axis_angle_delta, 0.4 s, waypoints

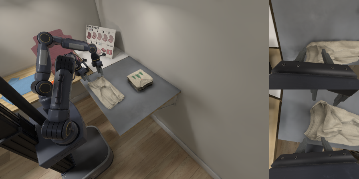R 363 207 865, 16 -19 -97, 34 -91 23, 51. L 496 208 867, -7 -19 -98, 4 -98 19, 54. Base. Camera 225 -729 1582, 38 57 -73, 79 -61 -7

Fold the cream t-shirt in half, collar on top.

right position: -0.1 -0.1 -3.3; rotation: -0.89 0.12 -0.45 0.1; gripper: 5.4
left position: 0.0 -0.1 -3.4; gripper: 5.7
base: 0.0 0.0 0.0
